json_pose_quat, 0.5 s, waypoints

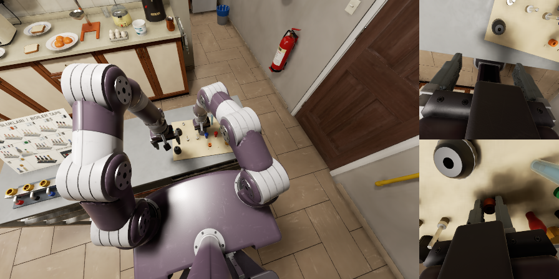R 507 -110 848, 0 -1 -100, 0 -100 0, 24. L 384 88 1022, 0 0 -100, -1 -100 0, 94. Base. Camera 5 -17 1711, 45 -13 -89, -27 -96 0
{"right": {"position": [0.507, -0.110, 0.848], "rotation": [0.003, 1.000, -0.002, 0.001], "gripper": 0.024}, "left": {"position": [0.384, 0.088, 1.022], "rotation": [0.000, 1.000, -0.004, 0.000], "gripper": 0.094}, "base": [0.000, 0.000, 0.000]}

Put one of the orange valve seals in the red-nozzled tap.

{"right": {"rotation": [0.002, 1.000, -0.002, 0.000], "gripper": 0.018}}
